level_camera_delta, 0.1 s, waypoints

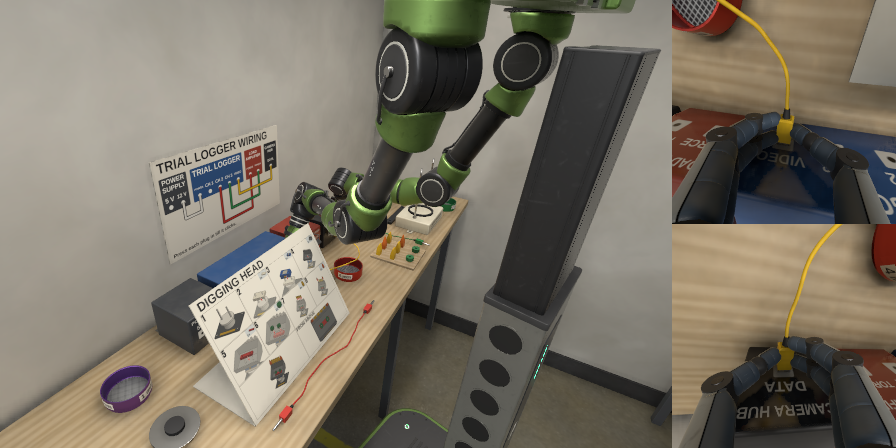R 28 704 1264, -14 99 -5, -34 -9 -94, 7, tips 0 -12 143, 12 12 146, -12 13 147. L -103 703 1048, -1 98 18, -52 15 -84, 9, tips 0 14 144, 12 -12 146, -12 -12 146. Base. Camera 766, 2 47 88, 100 -4 0

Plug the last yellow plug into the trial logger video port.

R492500505500500501493t500525486i500479490m500476488 L491501505501500501491t500473485i500525487m500524487 B500500500
